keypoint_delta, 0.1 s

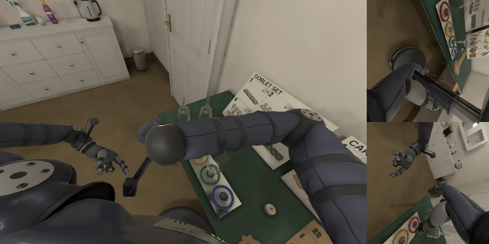R -84 399 223, 20 94 27, -80 -1 60, 96, tips 15 -11 123, 23 104 125, 6 104 126, -10 40 66, -21 39 59. L -265 524 177, 58 -2 -81, -45 -84 -30, 92, tips 15 7 124, 23 -101 126, 6 -100 125, -10 -40 66, -21 -39 59. Base. Head 20 51. Camera 670, 0 78 62, 100 0 0

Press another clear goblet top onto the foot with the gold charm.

R514492508494504495498501499t501503501i500497501m500498500r500500500l500500500 L500500500502504501498496499t500500500i500501500m500500501r500500500l500500500 E499500
